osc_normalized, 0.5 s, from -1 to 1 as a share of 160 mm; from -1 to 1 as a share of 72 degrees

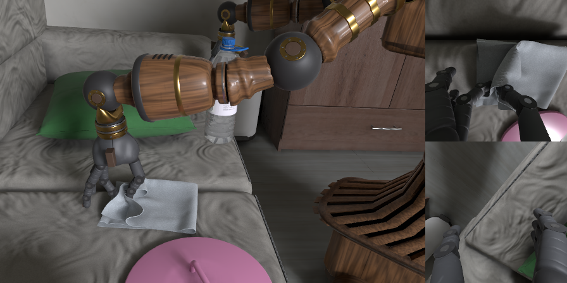R 671 17 99, 0 0 -100, 0 100 0, 126, tips 0 -75 145, 23 74 147, 0 74 147, -23 74 147. L 452 649 35, -9 -10 -99, -76 -64 13, 0, tips 0 7 146, 23 -77 145, 0 -10 147, -23 -78 145. Camera -64 1067 514, 52 -72 -46, -78 -61 9

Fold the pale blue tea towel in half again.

[0.000, 0.000, 0.000, 0.000, 0.000, 0.000, -1.00, 0.000, 0.000, 0.000, 0.000, 0.000, 0.000, 0.000, 0.000, 0.000, 0.000, 0.000, 0.000, 0.007, 0.007, -0.010, 0.007, -0.003, -0.008, 1.00, 0.000, 0.000, 0.000, 0.000, 0.000, 0.000, 0.000, 0.000, 0.000, 0.000, 0.000, 0.000]
